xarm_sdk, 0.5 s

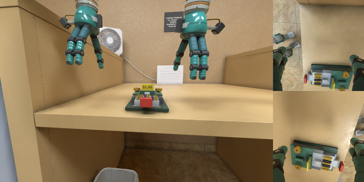R 467 -282 979, 19 -2 -98, -94 27 -19, 126, tips 0 -75 146, 12 74 147, -12 74 147. L 561 -4 1000, 0 0 -100, 90 -43 0, 126, tips 0 75 145, 12 -74 147, -12 -74 147. Head -18 8. Camera 182 -29 961, 94 -31 -14, -31 -95 0
right.set_servo_cartesian([467.4, -281.7, 978.8, -169.0, 2.1, -105.7])
right.set_gripper_position(850)
right.move_thumb(0.0, -74.9, 145.6)
right.move_index(11.5, 73.7, 146.7)
right.move_middle(-11.5, 73.7, 146.7)
left.set_servo_cartesian([560.9, -3.7, 1000.0, -179.8, 0.2, 64.8])
left.set_gripper_position(850)
left.move_thumb(0.0, 75.1, 145.4)
left.move_index(11.5, -74.1, 146.5)
left.move_middle(-11.5, -74.1, 146.5)
head.move(-18.3, 8.1)

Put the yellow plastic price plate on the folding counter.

right.set_servo_cartesian([495.1, -214.9, 976.9, -162.2, -14.7, -74.4])
right.move_index(11.5, 73.6, 146.8)
right.move_middle(-11.5, 73.6, 146.7)
left.set_servo_cartesian([561.1, -3.5, 1001.3, -179.9, 0.2, 64.8])
